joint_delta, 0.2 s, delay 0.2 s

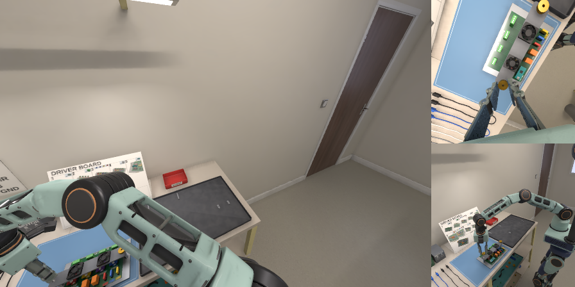R joints -37 62 35 57 -33 69 -63, 426 522 120, 0 0 -100, -75 -66 0, 25. Torso joints 441. Base. Camera 1 96 742, 78 -38 -51, -44 -90 0

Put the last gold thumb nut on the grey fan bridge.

R494516495492496487500475 B500500500
